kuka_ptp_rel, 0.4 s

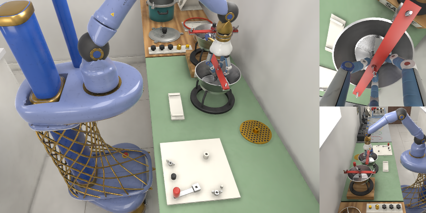R joints -18 35 -19 94 15 52 -2, 560 40 174, 2 1 -100, 100 -8 2, 42, tips 0 -13 147, 29 21 147, -29 25 147. Torso joints 595. Base. Camera 234 -757 755, 6 71 -70, 100 -9 -1

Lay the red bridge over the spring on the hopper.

PTP_REL {A1 0.41, A2 0.86, A3 0.09, A4 -1.68, A5 0.08, A6 0.84, A7 -0.04}
GRIP(45.7)
SET_thumb({thumb_x 0.0, thumb_y -12.1, thumb_z 4.5})
SET_index({index_x 2.3, index_y 6.7, index_z 1.0})
SET_middle({middle_x -4.0, middle_y 6.7, middle_z 0.9})
